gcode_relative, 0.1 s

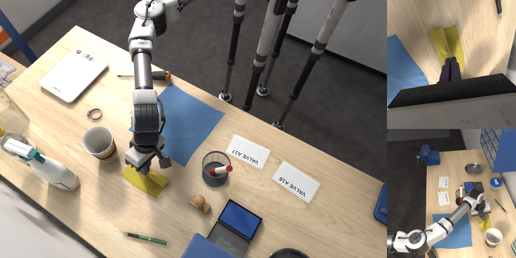R 652 597 52, 22 21 -95, 71 64 30, 2. Camera 549 903 855, -7 -45 -89, -98 21 -3

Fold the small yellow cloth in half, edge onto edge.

G91 G1 X3.1 Y2.8 Z-7.6 A0.2 B-0.3 C0.0 S0.3
